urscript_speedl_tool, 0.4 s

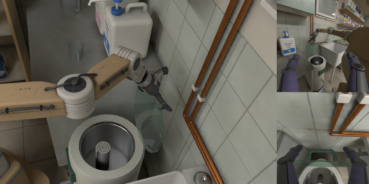R 196 794 665, 61 77 19, 29 0 -96, 114, tips 0 -65 146, 0 65 146. L -599 589 789, 91 8 -41, -40 -13 -91, 126, tips 0 75 146, 0 -74 147. Camera 1772, 9 76 65, 99 -12 0

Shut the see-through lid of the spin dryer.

speedl(in_tool([-0.003, 0.002, 0.013, -0.01, -0.01, 0.00]), a=5) # right
rq_move(25) # right
set_thumb([0.000, 0.000, 0.000]) # right
set_index([0.000, 0.000, 0.000]) # right
speedl(in_tool([0.000, 0.000, 0.000, 0.00, 0.00, 0.00]), a=5) # left
rq_move(0) # left
set_thumb([0.000, 0.000, 0.000]) # left
set_index([0.000, 0.000, 0.000]) # left
